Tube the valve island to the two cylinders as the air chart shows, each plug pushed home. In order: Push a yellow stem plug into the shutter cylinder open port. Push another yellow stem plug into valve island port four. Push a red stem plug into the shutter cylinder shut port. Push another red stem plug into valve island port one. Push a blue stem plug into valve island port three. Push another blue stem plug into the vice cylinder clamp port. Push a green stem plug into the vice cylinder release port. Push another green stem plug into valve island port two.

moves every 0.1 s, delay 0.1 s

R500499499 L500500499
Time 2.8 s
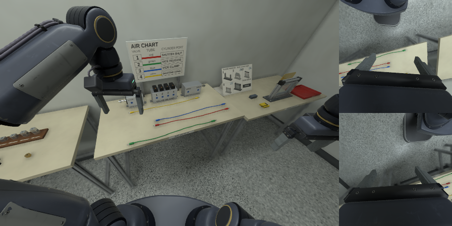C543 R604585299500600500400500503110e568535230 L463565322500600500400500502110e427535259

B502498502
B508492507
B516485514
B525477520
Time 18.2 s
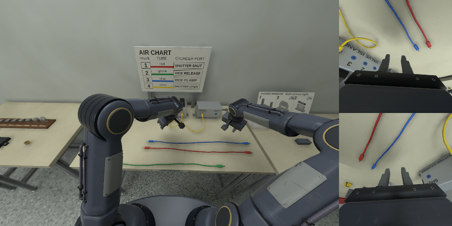C543 R599638361526594522436500576032e595548279 L492638366475594524430500429032e466545296

R524503477500519500500e503499492 L476503481499483500500
R523504477500518500500 L475505481500482500500
R524505477500518499500 L475505480500482500500
R524506477500518499500 L475506480500482500500
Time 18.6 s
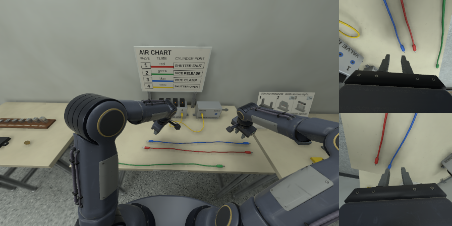C543 R610640351531594514460500592032e595547274 L481640358470594516452500412032e463542293

R523507477500519500500 L475508480500482500500
R523508477500518500500 L476510480500482500500
R521509479500516500500 L479510482500484500500
R518511482500515500500 L481511484500486500500
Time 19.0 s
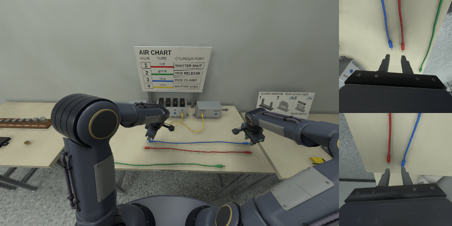C543 R620643341534594504486500599032e596546273 L471643350467594508478500403032e461540290

R512512486500511500500 L486512488500489500500
R508510490500507499500 L490511492500493500500
R503505495 L495505495
hold
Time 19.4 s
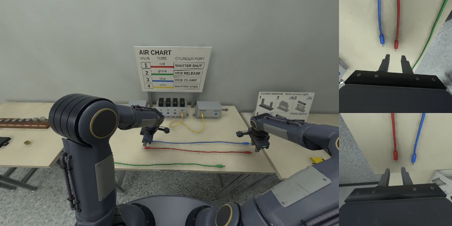C543 R627649335534594498504500600032e597548273 L465648344466594502494500400032e460540290

R499499499500500500500 L499499499500500500500
hold
R496504501 L500505500
R492513502 L502515501
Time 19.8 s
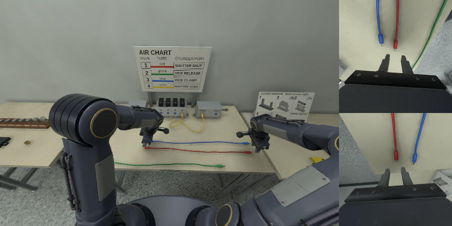C543 R627649335534594498504500600032e597548273 L464649344466594502495500400032e460540290

R491522503500501500500 L502523502
R493525502 L501526501
R496523501 L500525499
R498518499 L500520499
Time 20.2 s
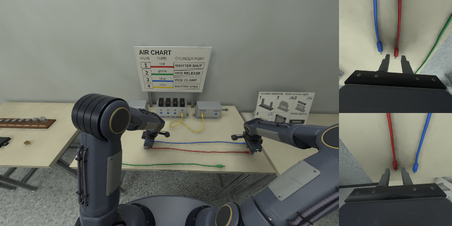C543 R624659336534594498505501600032e599551279 L465659345465594502495500400032e465544296

R498512499500500501500 L500513499
R499505499e505505502 L499505499
hold
hold
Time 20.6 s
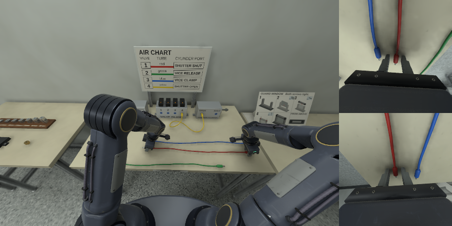C543 R624664336533594498505501600032e601554282 L465664345466594502495500400032e468547299

R499498499500500500468 L499500499500500500468
hold
hold
hold
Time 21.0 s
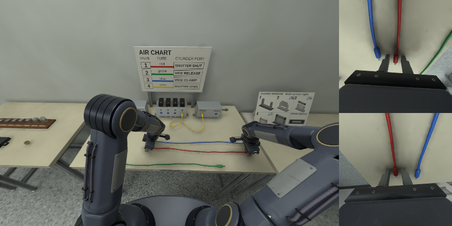C543 R624664336533594498505501600031e601554281 L465664345465594502495500400032e468547299

hold
hold
hold
hold
R498491503 L500491502500501499500
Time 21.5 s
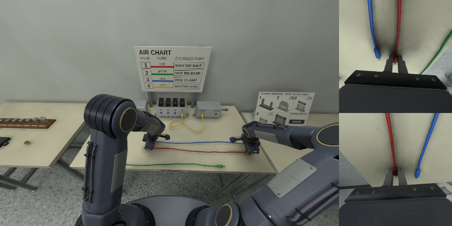C543 R624664336533594498505501600013e601554281 L465664345465594502495500400013e468547299

R497476508501499499500 L500475507e486493493
R495465516501494499500 L502465515500505500500
R492462527500488500500 L504464524500512500500
R489468533499484500500 L506469529500516500500
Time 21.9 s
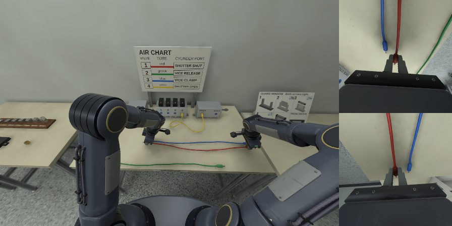C543 R623653342534594501499500600013e599551279 L467653350466594504488500401013e463544296

R488476532500482500500 L507476529500517500500
R487482528500481500500 L506483525500518501500
R487485526500481500500 L507486523500519500500
R487490523501481500500 L507490520501518500500
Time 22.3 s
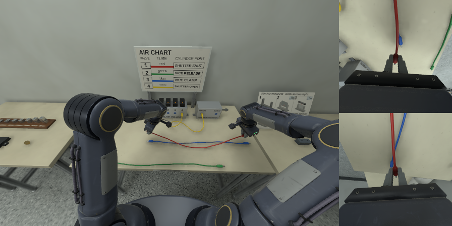C543 R617643356532594509472501596013e598551281 L470644362468594512463499407013e460544296

R487492521501481500500 L507492519501518500500
R487493519500481500500e505506504 L507494517500518500500
R486494518500481500500 L507495516500519499500
R487496516501482500500 L507496515501518499500
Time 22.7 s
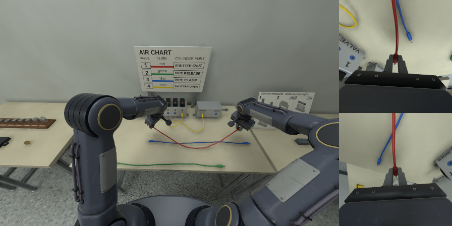C543 R612640365528594518446501584013e599553283 L473640371473594520438499421013e459545298

R486497515501481500500 L507497514501518500500
R486498515500481500500 L507499513500518500500
R487500515500482500500 L508500513500518500500
R486501515500481500500 L508501514500518500500
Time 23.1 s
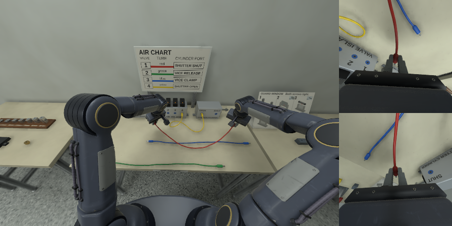C543 R606639372522594526424500565013e600554284 L477640377480594527419499441013e456546300

R486501515500481500500 L507502513500518500500
R486502516501481500500 L507502514501518499500
R486504517501481500500 L507503515501518499500
R486505518500482500500 L508505516500518500500
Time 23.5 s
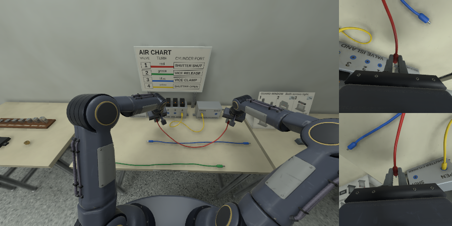C543 R601641380514594531408500540013e602558288 L480641384488594532406500466013e454548303

R486506519500482500500e508519516 L508507518500518500500
R486508521500482500500 L508510520500518500500
R488511521500483500500 L507511520500516500500
R489513521501486500500 L506513519500513499500
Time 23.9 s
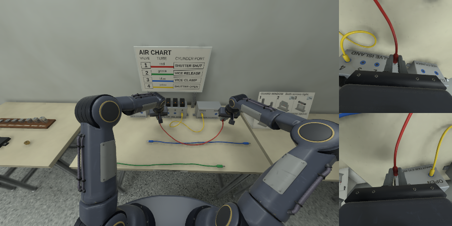C543 R595644389505594533401500514013e605566294 L484645392497594534400499492013e452554310

R492515518501492500500 L504515517501508499500
R495512512 L502513512
R497505505500499500500
R499500500 L499500499500500500500
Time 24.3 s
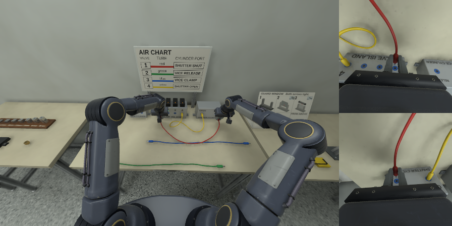C543 R592650396501594534400500503013e605573301 L486651399501594534400500502013e451560316

hold
hold
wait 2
L499499500
hold
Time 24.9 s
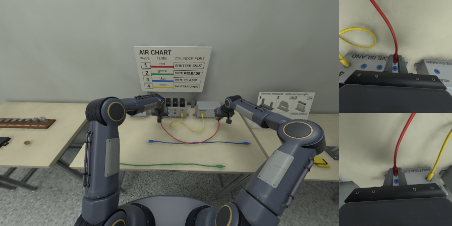C543 R592651396501594534400500503013e605574301 L486651399501594534400500502013e452561316

hold
hold
R500499506500500499500 L498500506
R500499514 L498500513500501500500
R500500515 L498500514
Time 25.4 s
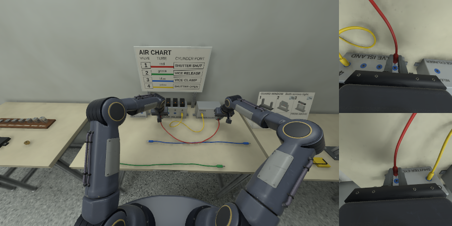C543 R592651397501594534400500503013e604574303 L486651400501594534400500502013e452562318

R500499512501499500500 L499499512
R500498510 L500498510
R499498511 L500499510
R500500513 L500500512
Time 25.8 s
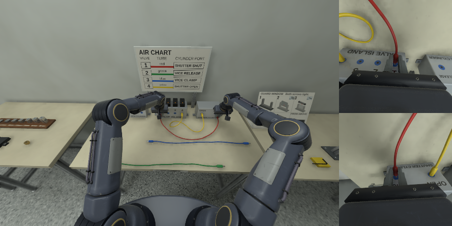C543 R593650403501594534400500502013e602578307 L485651406501594534400500503013e453566321

R500500513 L500500513
R500500511 L500500511
hold
R500500502 L500500501
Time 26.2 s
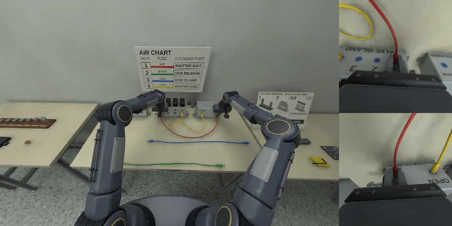C543 R593650407501595533400500502013e600581312 L486651410501595533400500503013e454569324

R500500498 L499500497
R500500497 L499500496
hold
hold
